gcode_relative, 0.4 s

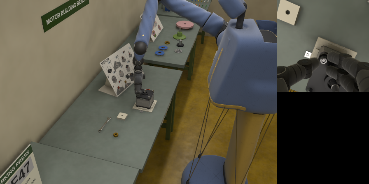R 657 -40 131, 1 0 -100, 14 -99 0, 13, tips 0 -18 176, 15 17 178, -15 17 178. Base. Camera 417 1676 1319, 11 -82 -56, -99 -14 0

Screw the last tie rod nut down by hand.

G91 G1 X0.1 Y-2.1 Z-1.8 A-0.2 B0.1 C23.5 S13.2
